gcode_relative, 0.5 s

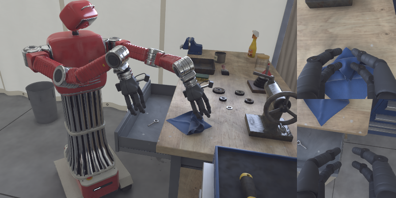R 703 60 268, 20 28 -94, 82 -58 0, 24, tips 18 -20 147, 18 20 146, -18 20 146, -18 -20 146. L 807 340 215, 37 31 -88, 63 -78 0, 20, tips 18 18 147, 18 -17 147, -18 -17 146, -18 17 147. Camera 1447 -352 744, -76 47 -45, 52 85 1

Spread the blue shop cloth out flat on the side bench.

T1 G91 G1 X0.0 Y0.0 Z0.0 A0.0 B0.0 C0.0 S24.1
T2 G91 G1 X-50.8 Y-50.7 Z14.8 A-5.0 B6.2 C2.6 S32.7
T2 M100 (thumb) 0.0 2.3 0.0
T2 M100 (index) 0.0 -2.1 0.0
T2 M100 (middle) 0.0 -2.5 0.0
T2 M100 (ring) 0.0 2.5 0.0
